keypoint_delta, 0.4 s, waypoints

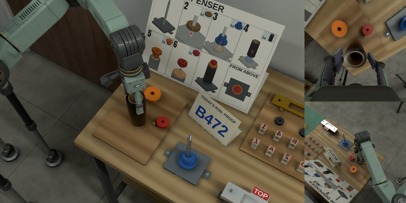R -84 879 594, 0 100 0, 32 0 -95, 69. Camera 1005, -3 83 55, 100 4 0

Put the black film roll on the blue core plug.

R500512500500501500500500500
